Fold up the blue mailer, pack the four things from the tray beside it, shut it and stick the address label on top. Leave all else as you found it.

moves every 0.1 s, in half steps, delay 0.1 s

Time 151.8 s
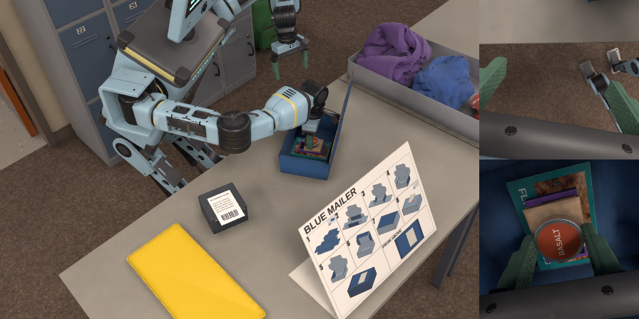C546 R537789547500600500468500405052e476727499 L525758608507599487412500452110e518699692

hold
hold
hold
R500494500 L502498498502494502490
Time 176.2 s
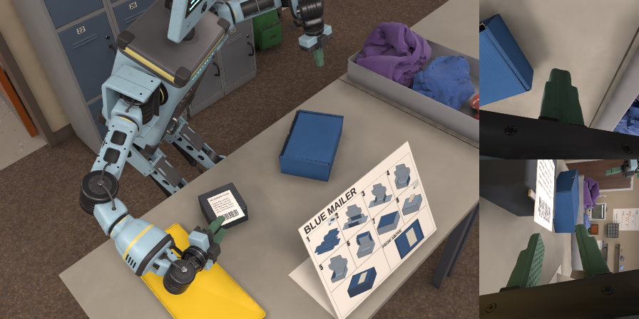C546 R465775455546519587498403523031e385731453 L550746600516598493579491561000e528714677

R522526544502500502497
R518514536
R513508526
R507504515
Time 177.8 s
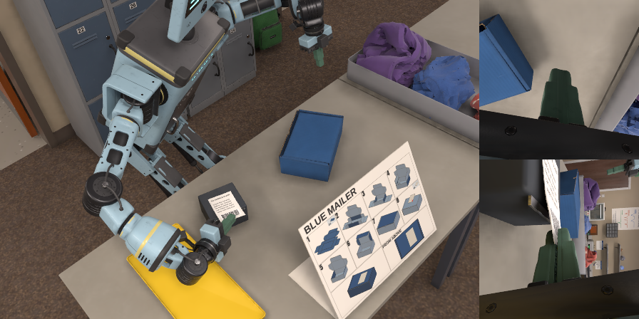C546 R471778463546518587499402520000e387732453 L550746600516598493579491561000e528714677

R505444488492500497500
R503416490489500493500
R503406492487498491500
R503414494489498491500
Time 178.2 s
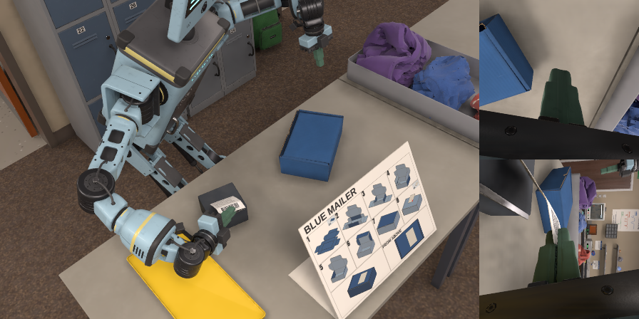C546 R472763460547521586496404526000e384729453 L550746600516598493579491561000e528714677

R502448496492500495500
R500484498
R500498500
hold
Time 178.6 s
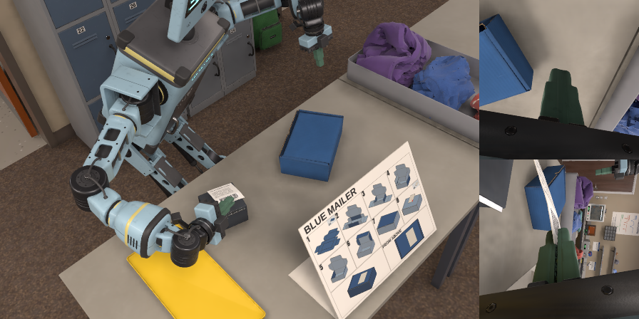C546 R472754459547524585493405531000e381727454 L550746600516598493579491561000e528714677

R505500507 L498500498
R529502535500508500500 L494498481496500502500
R553504566500518500500 L488496461494500501500
R564504579502522500500 L483498452494500501500
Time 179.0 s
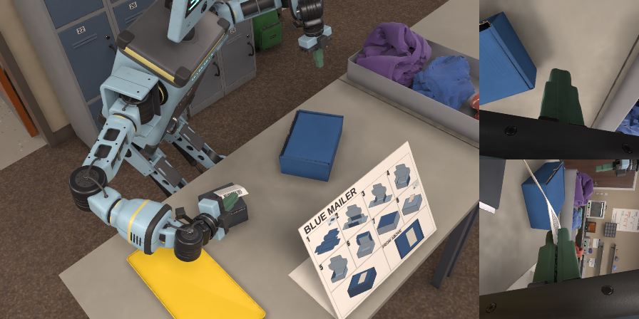C546 R476754465551524583494405531000e380727454 L549746597516598492579493561000e529714676

R564502579502522500500 L483498454494502499500
R564502579502522498500 L485496454494502499500
R566504581502524498500 L485496452494500501500
R566504579502524498500 L485498452494500501500
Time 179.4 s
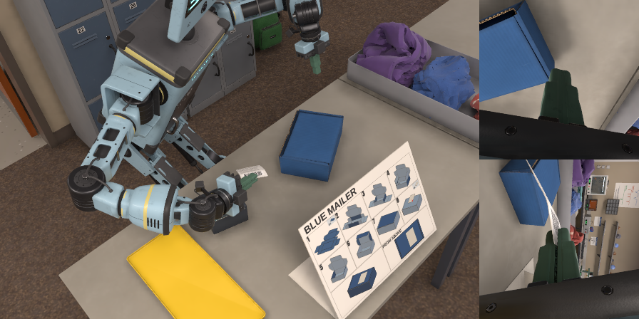C546 R491755483564522573498405530000e379727454 L545745587515598487579495561000e531714668

R564504579502522496500e533504491 L483498454494500501500
R564504579504522496500e543502490 L483496454492500501500e501494470
R564502579502524496500 L485496452492502499500
R564504579500524498500 L485496454494502499500
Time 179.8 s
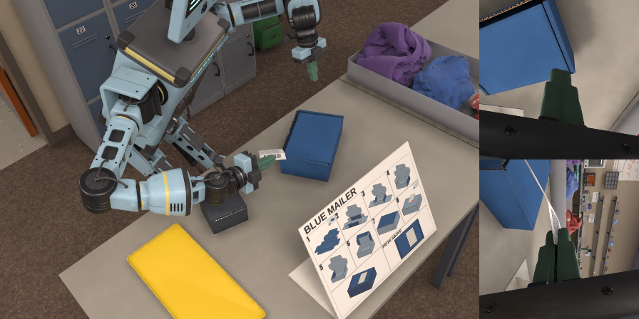C546 R503755498575519564501404528000e386728453 L542745577514598483579499561000e532713661

R564504579500522500500 L485498454494500501500
R564504581500522502500 L485498452494500501500
R564504579500522502500 L485496454494500501500
R564504579498522504500 L483496454492500501500
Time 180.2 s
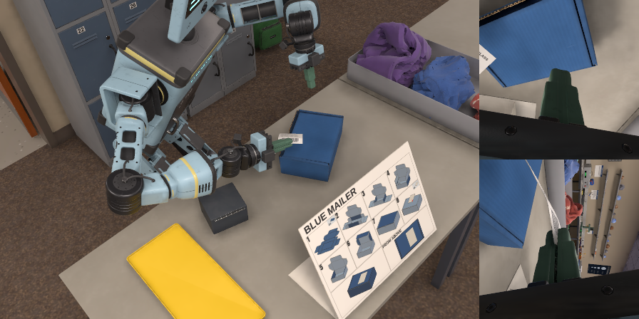C546 R519756518585519548506404528000e403730452 L538744566514597478580502560000e532713653

R562504579497522506500 L483496454492500501500
R562504577497522506500 L485496454494502499500
R557508572495522508500 L486500456494502499500
R533514546493514507500 L497520472
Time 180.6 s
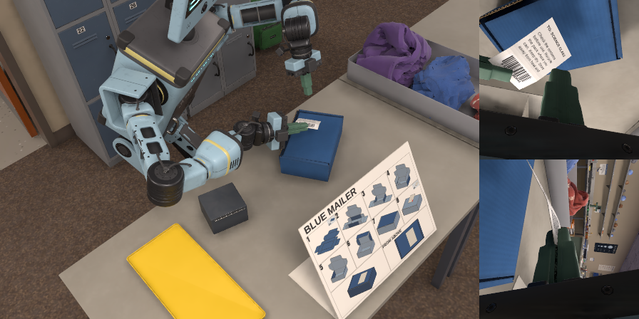C546 R531757533591522535513405528000e430730457 L535743557513596474580505560000e532713645

R510522515491504507500 L505538486
R499526494489500507500 L511546493
R495524485489500507500 L511546493
R495526485489500505500 L513548495
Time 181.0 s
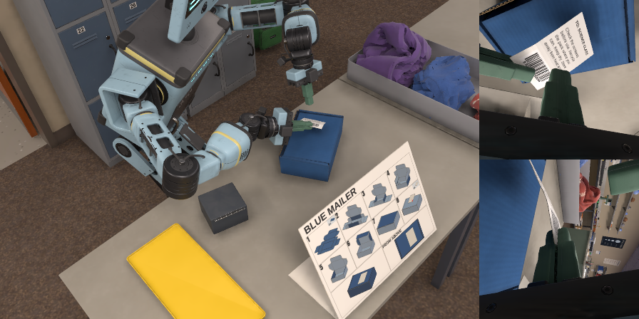C546 R535762538591530528520408534000e440729462 L536751552513595472580506559000e532717642

R495524485488500503500 L513546495
R495526485487500505500 L513548495
R495526487487500505500 L511546493e500518500
R497528490487500505500 L511546493e500518500
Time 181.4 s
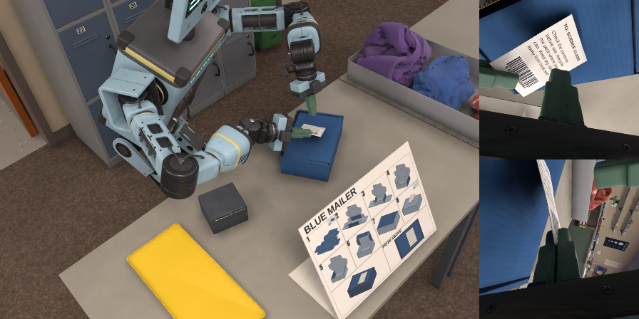C546 R534767535590535525523412542000e439728461 L538762551513595472580506559000e533722642

R497528492489500505500 L511542495e500520500
R498516496494500503500 L506528497e500514500
hold
R500500500 L500500500
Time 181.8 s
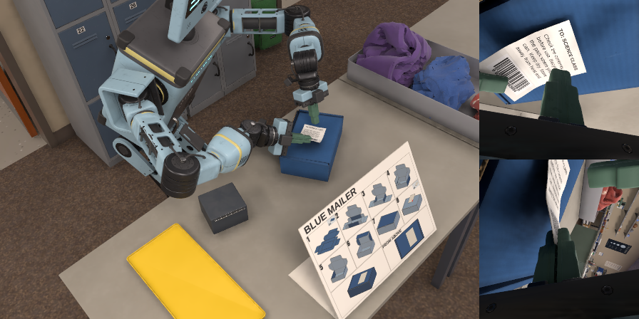C546 R534772534589539522525416548000e440727462 L540769550513595472580506559000e533726642

hold
hold
hold
hold
L502500502
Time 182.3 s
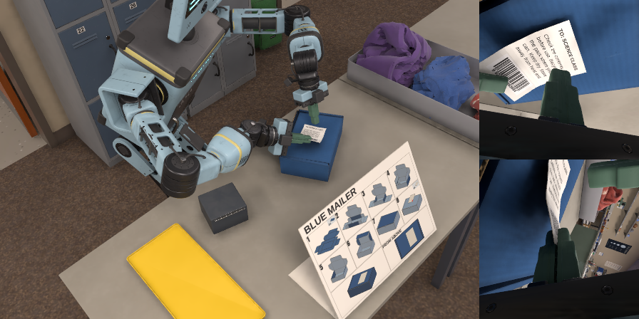C546 R534772534589539522525416548000e440727462 L540769550513595472580506559000e533726642

hold
L500500500
hold
hold
L498526498
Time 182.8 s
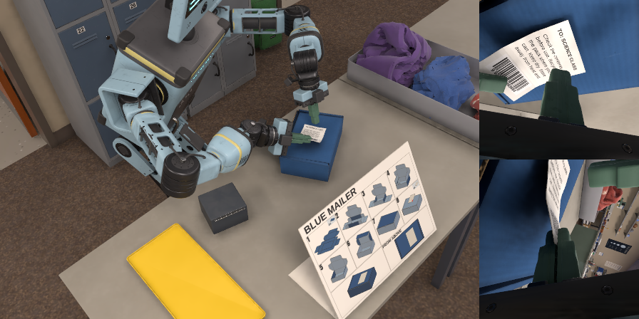C546 R534772534589539522525416548000e440727462 L540769550513595472580506559000e533726642

L498550496500500502500
L498548496
R500500500500500500514 L500530496
R500500500500500500507 L498516498
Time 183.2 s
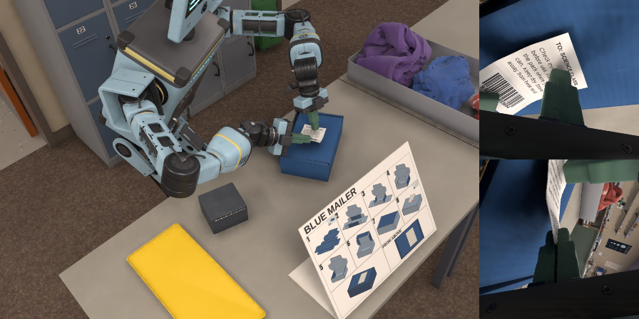C546 R534772534589539522525416548000e440727462 L540777549512595472580507559000e533730642

R500500500
R500500500500500500497
R500498500
R492496495
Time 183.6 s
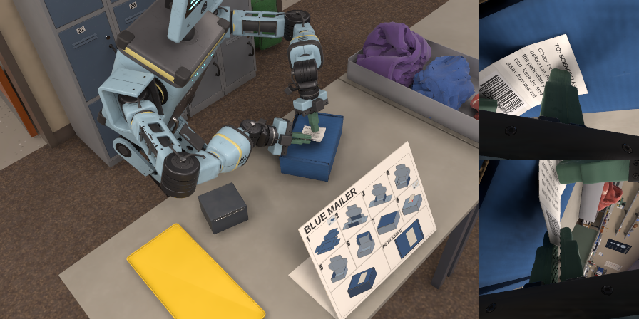C546 R533772534589539522525416548008e440727462 L540778549513595472580507559000e532731642

R483494492
R479494490
R479494490
R479494490
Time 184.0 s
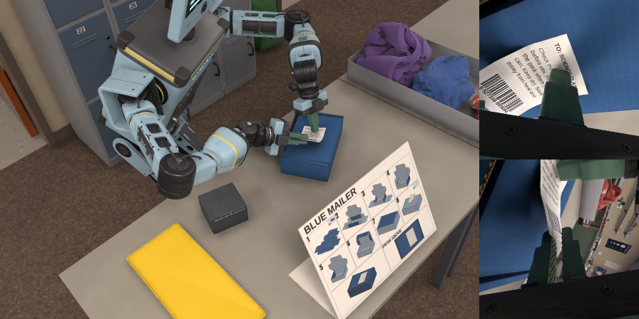C546 R530770532589539522525416548008e437727460 L540778549513595472580507559000e532731642

R479492486500500500505
R483488470497500508500 L500508500
R487482450496500516507e465440488 L500510500
R490480441496498518500 L500512500
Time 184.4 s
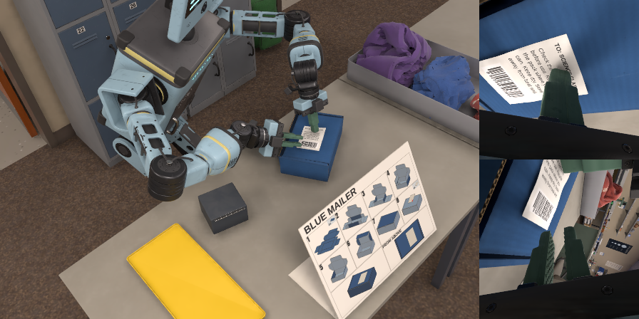C546 R526768528588541522527417549013e431724457 L540778549513595472580507559000e532731642

R490482441496498518500 L500510500
R490482445496500518500 L497496492
R491482451496500518504 L494482481
R492484457499500514500e472466499 L488484463
